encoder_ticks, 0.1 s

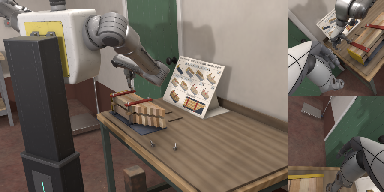R joints 49 10 -60 86 23 -70 44, 645 126 160, -1 -1 -100, 85 52 -1, 50, tips 11 5 133, 16 94 135, 7 47 80, -11 44 71. L joints 86 95 -102 127 104 -28 -10, 521 341 314, -7 -7 -99, -66 75 0, 40, tips 14 -23 135, 24 -79 136, 6 -79 135, -11 -79 132. Torso joints 888. Base. Camera -938 -1058 716, 78 54 -31, 54 -84 -8
2610,2161,1365,3025,2313,1252,2547,50,11,5,133,16,94,135,7,47,80,-11,44,71,3022,3130,890,3491,3234,1724,1933,40,14,-23,135,24,-79,136,6,-79,135,-11,-79,132,888,0,0,2048

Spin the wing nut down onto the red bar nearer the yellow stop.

2602,2192,1378,3036,2327,1268,2527,50,11,5,133,16,95,135,7,47,80,-11,44,71,3023,3129,890,3493,3232,1724,1937,40,14,-22,134,24,-79,136,6,-78,135,-11,-79,132,888,0,0,2048
